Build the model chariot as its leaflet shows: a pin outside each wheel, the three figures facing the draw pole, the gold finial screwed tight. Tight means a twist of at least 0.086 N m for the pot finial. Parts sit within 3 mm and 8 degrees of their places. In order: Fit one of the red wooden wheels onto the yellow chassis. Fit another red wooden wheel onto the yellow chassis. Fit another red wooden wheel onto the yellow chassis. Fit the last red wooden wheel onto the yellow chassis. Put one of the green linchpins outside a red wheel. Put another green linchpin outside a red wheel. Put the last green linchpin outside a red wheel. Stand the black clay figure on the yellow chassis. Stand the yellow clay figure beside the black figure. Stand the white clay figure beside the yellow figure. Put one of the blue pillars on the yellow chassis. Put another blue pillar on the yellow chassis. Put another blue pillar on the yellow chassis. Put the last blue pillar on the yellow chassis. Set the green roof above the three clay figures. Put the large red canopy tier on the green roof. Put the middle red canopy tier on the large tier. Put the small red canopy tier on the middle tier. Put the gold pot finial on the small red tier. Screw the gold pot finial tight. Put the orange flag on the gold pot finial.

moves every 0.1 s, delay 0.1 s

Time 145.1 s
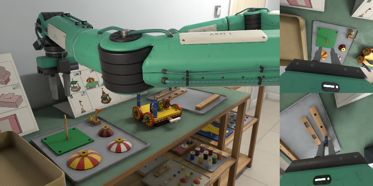C520 R542595562500600500443500582013e633521549 L440571441500600500575500566030e496527366

R500465484
R500465470
R499473458
R498483450
R498491447e488491494
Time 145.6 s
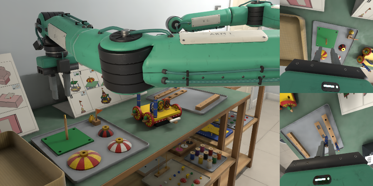C520 R541579548500600500443500582013e634513549 L440571441500600500575500566030e496527366

R498493446
R499493447
R499492446
R499493447
R498493447
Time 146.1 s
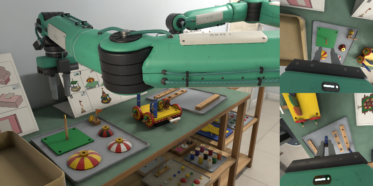C520 R539576520500600500443500582013e629509546 L440571441500600500575500566030e496527367

R498493447
R499493447
R499495448e476493484
R499498450
R499508459
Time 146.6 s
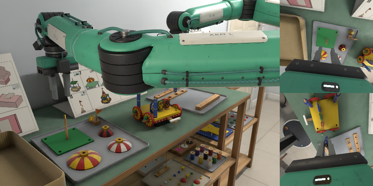C520 R537573493500600501443499582013e618506540 L440571441500600500575500566030e496527367

R500519470
R501523484
R501521494
R501512499
R501504500
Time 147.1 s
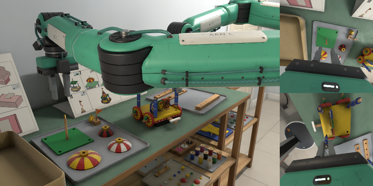C520 R537582482500600500443500582013e610509535 L440571441500600500575500566030e496527367

hold
R502499500
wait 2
R502499501
hold
R502499501
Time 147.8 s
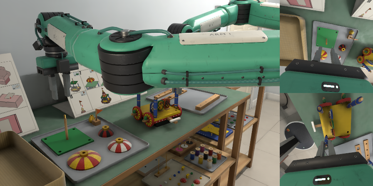C520 R537583482500600500443500582013e610510535 L440571441500600500575500566030e496527367

hold
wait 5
R502504500
R502509501
R502511501
R501508500
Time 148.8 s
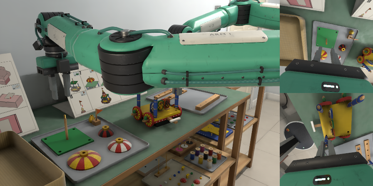C520 R537585482500600500443500582013e610511536 L440571441500600500575500566030e496527367

R501504500
hold
R501502500499500500500
hold
hold
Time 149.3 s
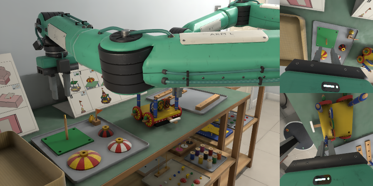C520 R537586482500600500443500582013e610512536 L440571441500600500575500566030e496527367

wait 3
R502499500
R501496500
hold
R500497499
R501502499
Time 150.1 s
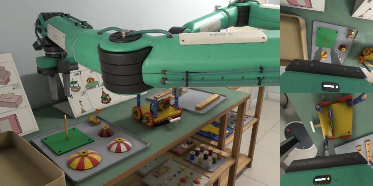C520 R537586482500600500443500582013e610512536 L440571441500600500575500566030e496527367

R501505500
R501504500
hold
hold
hold
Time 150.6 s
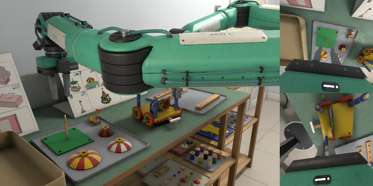C520 R537587482500600500443500582013e610513535 L440571441500600500575500566030e496527367

R501501500
R501503500
R501503500
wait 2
R502500500500500501516
hold
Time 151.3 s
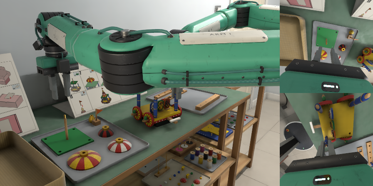C520 R537588482500600500443500582013e610513535 L440571441500600500575500566030e496527367

hold
hold
R501499500
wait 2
R502486500
R502472502
R502459510
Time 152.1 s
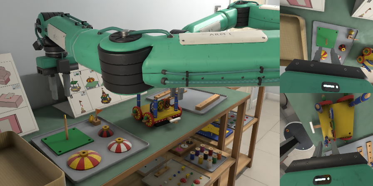C520 R537587482500600500443500582029e610513536 L440571441500600500575500566030e496527367

R504458520
R506469535
R508486547e524495515
R508497554e526499516
R509501555
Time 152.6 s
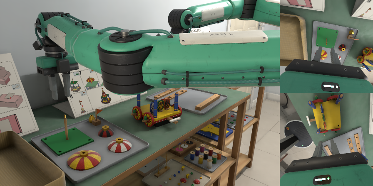C520 R539571498499600500443500582029e622505542 L440571441500600500575500566030e496527367

R509503554
R509504554
R508503554
R508503555
R508502554501500500500
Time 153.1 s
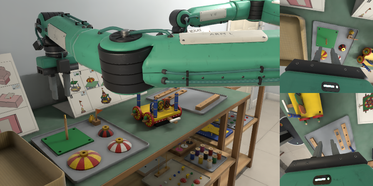C520 R544573527500600499443501582029e635508549 L440571441500600500575500566030e496527367

R509503553
R509503553
R508503554e506505503
R508504553e503503501
R507507548
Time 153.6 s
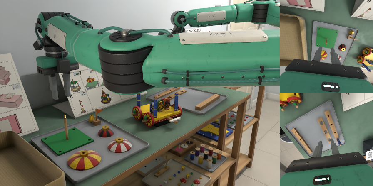C520 R548574553500600499443501582029e641511551 L440571441500600500575500566030e496527366

R506515539
R504523527
R503526515
R502523506
R501512501
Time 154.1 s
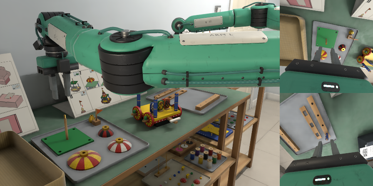C520 R551584571500600499443501582029e641516552 L440571441500600500575500566030e496527367

R501503499
hold
R501499499
hold
hold
R500499498
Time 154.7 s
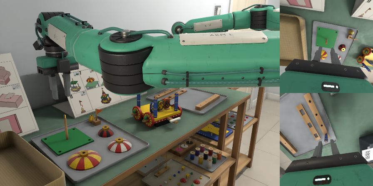C520 R551587572500600500443500582029e641517552 L440571441500600500575500566030e496527367

hold
hold
hold
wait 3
R501508499
R501517499
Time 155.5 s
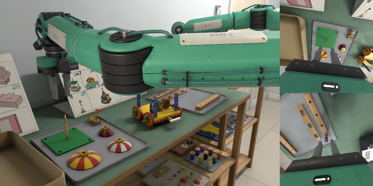C520 R550588572500600500443500582029e641518552 L440571441500600500575500566030e496527367

R501519499
R501514499
R501507499
hold
hold
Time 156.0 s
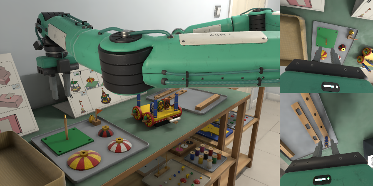C520 R551595572500600500443500582029e640521552 L440571441500600500575500566030e496527367

R501499499500500500471
hold
hold
hold
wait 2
R501485498
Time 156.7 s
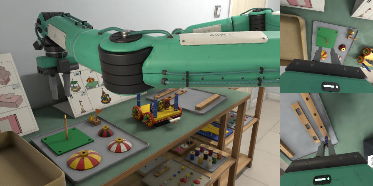C520 R551595571500600500443500582013e640521552 L440571441500600500575500566030e496527367

R499471494
R494462483
R489464469
R485474457
R482484451e479491492
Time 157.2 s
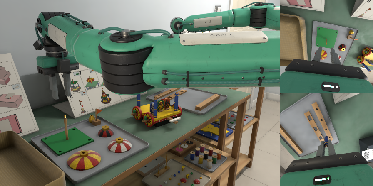C520 R547580563500600500443500582013e639515551 L440571441500600500575500566030e496527367

R481491449e476492490
R480492448
R481493448
R481492449
R480492447
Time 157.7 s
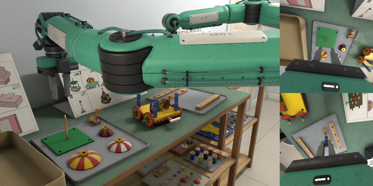C520 R536576536500600500443500582013e629511547 L440571441500600500575500566030e496527367

R480492448
R481493448
R482496450
R485506458e473502481
R489518469e477507484
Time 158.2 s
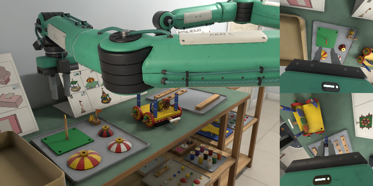C520 R524574509500600500443500582013e614509538 L440571441500600500575500566030e496527367

R495523483
R499523493
R501513499
hold
hold
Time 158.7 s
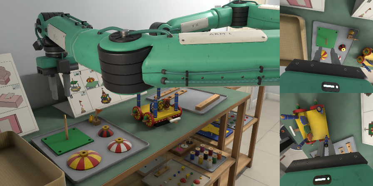C520 R522583503500600500443500582013e608513534 L440571441500600500575500566030e496527367

hold
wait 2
R502499501
hold
R502499501
hold
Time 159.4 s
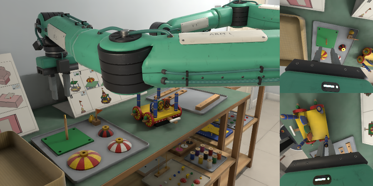C520 R522583503500600500443500582013e608513534 L440571441500600500575500566030e496527366

hold
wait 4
R502505500
R502510500
R502510500
R502507501
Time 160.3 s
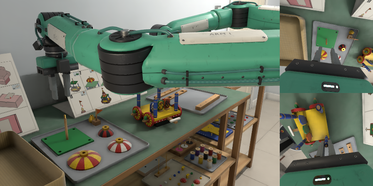C520 R522586503500600500443500582013e608514534 L440571441500600500575500566030e496527366

hold
hold
hold
R501502500
R501503500
hold
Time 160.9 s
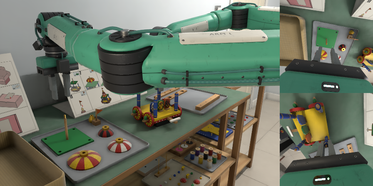C520 R522588503500600500443500582013e608515534 L440571441500600500575500566030e496527366

R502500500
hold
hold
R501500501500500500516
hold
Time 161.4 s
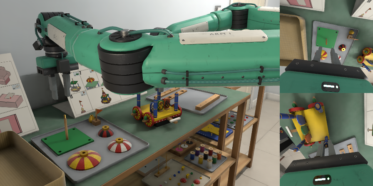C520 R522588503500600500443500582013e608515534 L440571441500600500575500566030e496527367

hold
hold
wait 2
R502486500 L502507500
R503474500499500501500 L502515500
R508467501496500506500 L502522499
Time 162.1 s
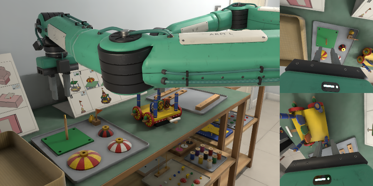C520 R522587504500600500443500582029e608515534 L440572441500600500575500566030e496527366

R513469501492500510508 L502524499
R517479503490500513500 L502520500
R518489503489500515519 L502515501
R519495502489500515500 L501507501
R519494502489500515529 L501502500
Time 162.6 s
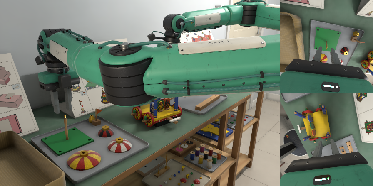C520 R528575504481597488443500582029e624513545 L440583441500600500575500566030e496533366

R519494502489500515500
R519494502489500515511
R519494502488500515500
R518493502488500515506e543517510
R519493503489500515500
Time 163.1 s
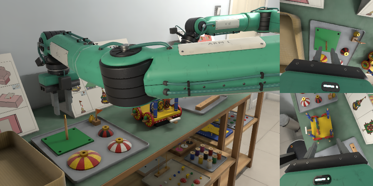C520 R538572505453582468443500582074e654524555 L440584441500600500575500566030e496533366

R519492502489500515500
R519493502489500515500
R518493503490500514500
R515494503492500511500
R511496501494500508500
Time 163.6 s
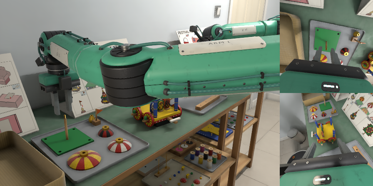C520 R547569506435562456443500582075e671531556 L440584441500600500575500566030e496533366

R505497499
hold
R500499499499500501500
hold
R501499500500500500500
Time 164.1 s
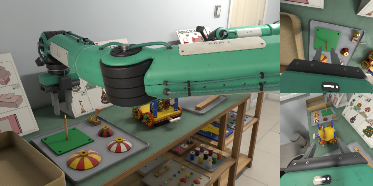C520 R550568507431555452443500582075e677534556 L440584441500600500575500566030e496533366

hold
R501499499
hold
hold
R501499498
hold
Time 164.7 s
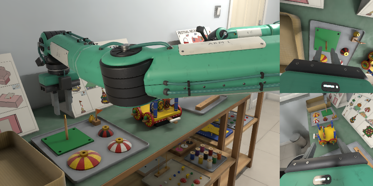C520 R550568507431555452443500582075e678534556 L440584441500600500575500566030e496533366

R500499498
hold
hold
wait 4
L503511498
L505524496
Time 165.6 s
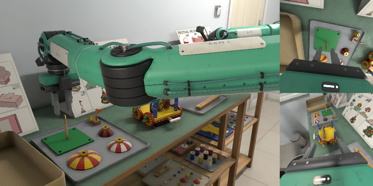C520 R550568507431555452443500582075e677534556 L440584441500600500575500566030e496534366

L505535496
L502536498e503515503
L501531499e503511505
L501522500
L501510500
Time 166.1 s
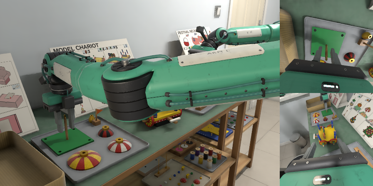C520 R550568507431555452443500582075e677534556 L441600440500600500575500566030e497540365

L501503499
hold
L501499499501501500470
hold
L501499499500500501500
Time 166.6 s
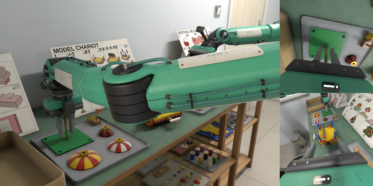C520 R550568506431555452443500582075e677534556 L441603440500600500575500566018e497541366

hold
hold
hold
hold
L502485500500500500500
L504470502
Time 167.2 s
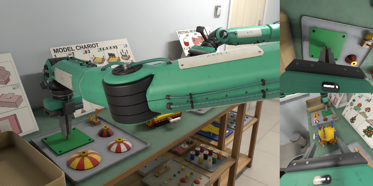C520 R550568507431555452443500582075e677534556 L441601440500600500575500566007e497541365

L512457507
L522454514500501500500
L533461522500502500500
L540472527500502500500e499489510
L545478530500502499500
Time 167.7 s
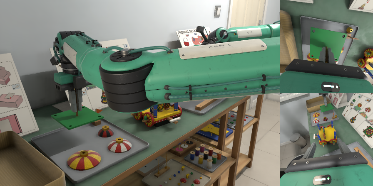C520 R550568506431555452443500582075e677534556 L454582449499600500577501564007e496534365

L545478530500502499500
L546479530501502499500
L546479530500502500500
L545480530500502500500
L545480530500502500500e504493526
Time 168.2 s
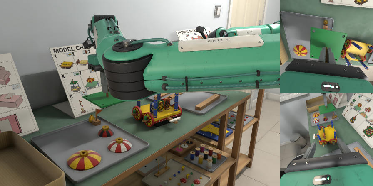C520 R550568507431555452443500582075e677534556 L476573463499600500579501562007e497532372

L545481529500502500500e505492527
L546480529500503499500e506490528
L545480530
L545481530501502500500
L544486528501502500500
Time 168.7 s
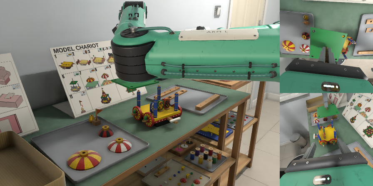C520 R550568507431554452443500582075e677534556 L500563479500600500581500559007e499527386

L541493526500502500500
L530509518500502500500
L518523510
L507528503
L502524500
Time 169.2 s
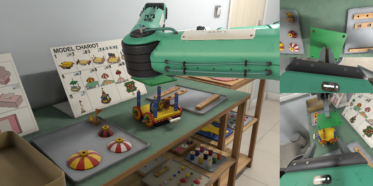C520 R550568507431554452443500582075e677534556 L516567489499600500583501556007e504529398

L500513498
L501504498
hold
L500499499
hold
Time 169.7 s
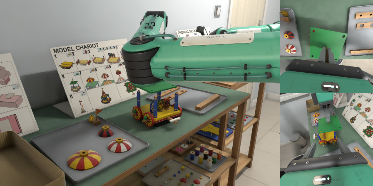C520 R550568507431554452443500582075e677534556 L516572489499600500583500556007e504533398

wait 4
L500499498
L499499497
hold
hold
hold
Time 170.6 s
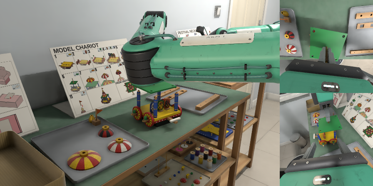C520 R550568507431554452443500582075e677534556 L515572489499600500583500556007e504533397

hold
L500498499
Le500495501
hold
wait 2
L504500492
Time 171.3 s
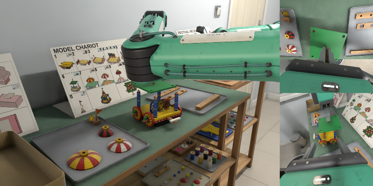C520 R550568507431554452443500582075e677534556 L515572489499600500583500556007e504531397

L508502486
L509504484
L507506487
L504507493500500500500
L502506497
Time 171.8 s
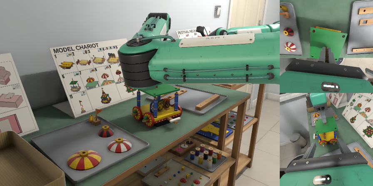C520 R550568507431554452443500582075e677534556 L518574484499600500583500556007e502534393

L501503499
hold
hold
L500499498
hold
